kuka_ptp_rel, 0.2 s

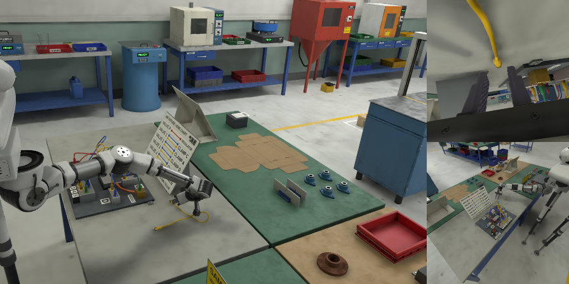R joints -36 87 118 57 -68 -100 44, 806 273 41, -29 71 -64, -93 -38 0, 28. Torso joints 684. Base. Camera 394 -1077 1003, 35 83 -43, 93 -37 5

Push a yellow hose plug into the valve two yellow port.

PTP_REL {A1 -0.41, A2 0.54, A3 1.38, A4 0.60, A5 -0.72, A6 1.17, A7 0.02}
GRIP(22.5)
SET_torso({t1 -2.1})
